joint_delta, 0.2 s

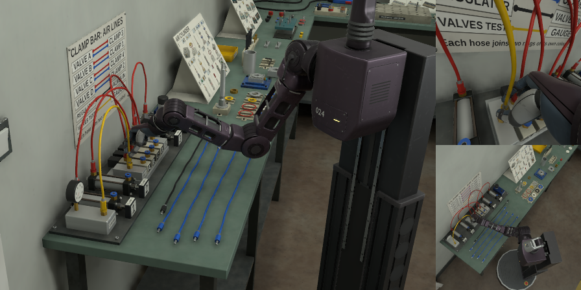R joints 10 19 24 104 -11 -81 75, 470 -457 107, 50 0 -87, 1 -100 0, 6, tips 15 25 104, 18 51 105, 6 38 53, -8 34 48, -17 32 46. Torso joints 770. Base. Camera 1131 990 924, -50 -74 -45, -84 55 3

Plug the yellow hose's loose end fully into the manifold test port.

R500499500498497502501502t499499500i497503500m500500505r500499503l500500503 B500500500
